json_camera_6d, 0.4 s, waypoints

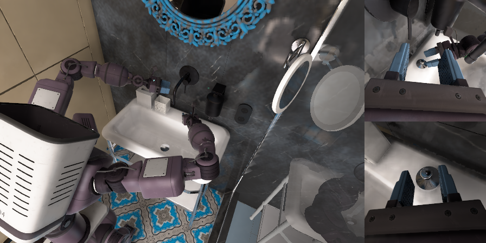R 33 -38 1328, -22 -34 91, 97 -10 20, 42. L -87 -202 1216, 96 18 21, 1 72 -69, 50. Camera 1866, 7 -69 -72
{"right": {"position": [0.033, -0.038, 1.328], "rotation": [-0.025, -0.936, -0.350, 0.974, -0.102, 0.201], "gripper": 0.042}, "left": {"position": [-0.087, -0.202, 1.216], "rotation": [0.277, -0.664, -0.695, 0.009, 0.725, -0.689], "gripper": 0.050}}

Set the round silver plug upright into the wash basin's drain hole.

{"right": {"position": [0.027, -0.046, 1.355], "rotation": [-0.025, -0.935, -0.354, 0.975, -0.101, 0.197], "gripper": 0.042}, "left": {"position": [-0.088, -0.202, 1.214], "rotation": [0.275, -0.662, -0.697, 0.008, 0.727, -0.687], "gripper": 0.050}}
